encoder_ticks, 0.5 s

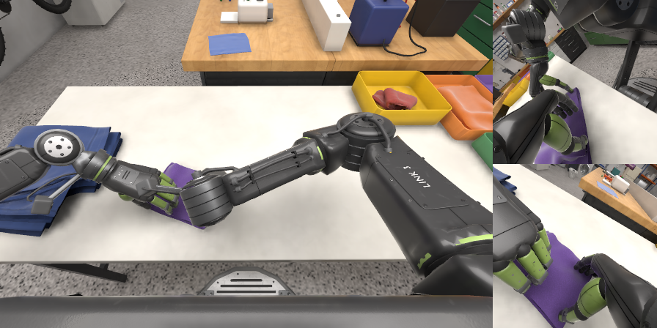R joints 74 2 -97 118 40 -101 122, 321 101 23, -7 17 -98, 99 -8 -8, 85, tips 15 -3 125, 21 97 126, 4 97 125, -12 98 121, -28 97 106. L joints 31 74 -44 120 115 -67 -71, 298 217 31, -3 -16 -99, 20 97 -16, 49, tips 15 -15 124, 21 -78 125, 4 -79 125, -13 -79 122, -27 -81 109. Torso joints 352. Base. Head 0 55. Camera 93 2 509, 57 0 -82, 0 -100 0
2889,2071,949,3396,2503,898,3435,85,15,-3,125,21,97,126,4,97,125,-12,98,121,-28,97,106,2404,2889,1544,3418,3355,1287,1241,49,15,-15,124,21,-78,125,4,-79,125,-13,-79,122,-27,-81,109,352,0,0,2048,2047,2675

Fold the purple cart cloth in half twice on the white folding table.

2889,2059,909,3412,2444,882,3456,85,15,-3,125,21,97,126,4,97,125,-12,98,122,-28,97,106,2394,2889,1540,3420,3349,1297,1236,49,15,-14,124,21,-78,125,4,-78,125,-13,-79,122,-27,-81,109,352,0,0,2048,2047,2675
